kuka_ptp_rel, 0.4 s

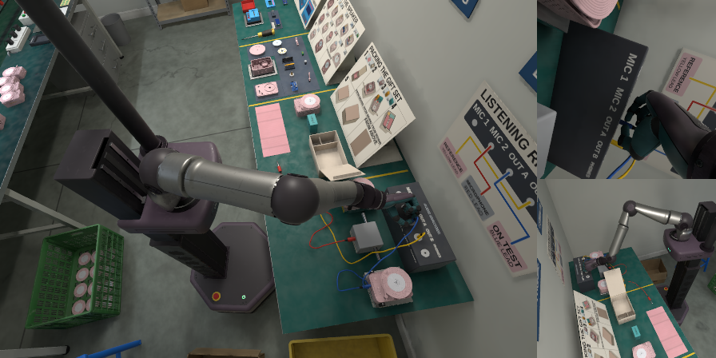R joints 19 79 33 81 9 -50 -116, 757 -22 138, 63 -67 -39, 72 69 -4, 1, tips 18 34 107, 19 56 108, 6 45 62, -11 43 56, -22 42 51. Torso joints 881. Base. Camera 402 -338 997, -12 49 -87, 99 4 -11

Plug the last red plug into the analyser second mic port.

PTP_REL {A1 -0.07, A2 -0.03, A3 0.01, A4 0.08, A5 0.09, A6 -0.09, A7 -0.03}
GRIP(10.1)
SET_thumb({thumb_x -1.2, thumb_y -2.2, thumb_z -1.2})
SET_index({index_x -1.2, index_y 6.3, index_z 0.0})
SET_middle({middle_x 0.0, middle_y -1.1, middle_z 9.2})
SET_ring({ring_x 0.2, ring_y -2.5, ring_z 6.9})
SET_little({little_x 0.3, little_y -2.3, little_z 6.0})
